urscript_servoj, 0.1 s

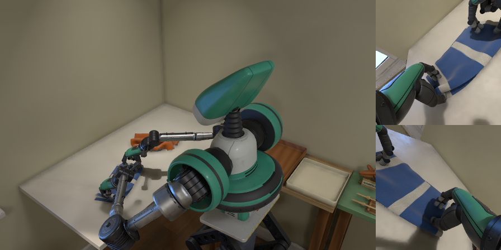R joints 53 22 -59 76 36 -50 21, 616 -38 20, 9 4 -100, 89 44 10, 30, tips 15 23 125, 24 68 125, 6 69 125, -10 40 66, -21 39 60. L joints 46 44 -61 103 23 -68 62, 531 161 16, 2 0 -100, -100 -7 -2, 45, tips 16 -19 124, 23 -79 126, 6 -79 125, -9 -40 60, -21 -39 55. Torso joints 275. Base. Camera -424 848 1072, 52 -68 -51, -79 -61 0
servoj([0.9258, 0.3918, -1.0213, 1.3228, 0.6271, -0.8701, 0.3623]) # right
rq_move(174) # right
set_thumb([0.015, 0.023, 0.125]) # right
set_index([0.024, 0.068, 0.125]) # right
set_middle([0.006, 0.069, 0.125]) # right
set_ring([-0.010, 0.040, 0.066]) # right
set_little([-0.021, 0.039, 0.060]) # right
servoj([0.8041, 0.7735, -1.0720, 1.8033, 0.3982, -1.1830, 1.0769]) # left
rq_move(135) # left
set_thumb([0.016, -0.019, 0.124]) # left
set_index([0.023, -0.079, 0.126]) # left
set_middle([0.006, -0.079, 0.125]) # left
set_ring([-0.009, -0.040, 0.060]) # left
set_little([-0.021, -0.039, 0.055]) # left
set_torso([0.275])
set_base([0.000, 0.000, 0.0000])

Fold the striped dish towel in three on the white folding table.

servoj([0.9388, 0.3687, -1.0235, 1.2826, 0.6317, -0.8734, 0.3564]) # right
rq_move(141) # right
set_thumb([0.015, 0.015, 0.125]) # right
set_index([0.024, 0.074, 0.125]) # right
set_middle([0.006, 0.074, 0.125]) # right
set_little([-0.021, 0.039, 0.059]) # right
servoj([0.8024, 0.7510, -1.0659, 1.7772, 0.3768, -1.2143, 1.1173]) # left
rq_move(100) # left
set_thumb([0.015, -0.008, 0.124]) # left
set_index([0.023, -0.087, 0.126]) # left
set_middle([0.006, -0.087, 0.125]) # left
set_ring([-0.010, -0.040, 0.062]) # left
set_little([-0.021, -0.039, 0.056]) # left
